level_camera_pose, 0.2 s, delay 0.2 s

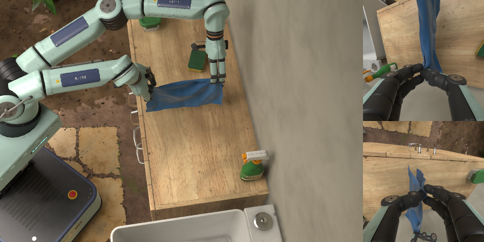R -102 1485 874, 25 91 33, -19 -29 94, 0, tips 0 -6 173, 15 9 176, -15 9 176. L 143 1485 914, 7 92 -38, -14 39 91, 0, tips 0 7 173, 15 -9 176, -15 -9 176. Camera 2509, 1 90 44, 100 -1 0
R474871469525591533481471594000t500500500i500500500m500500500 L536871479507592462486539591000t500500500i500500500m500500500

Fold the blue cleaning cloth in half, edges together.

R476886462521591535481469593000t500520489i500481491m500482492 L537886472505594466486534593000t500480489i500518492m500518491
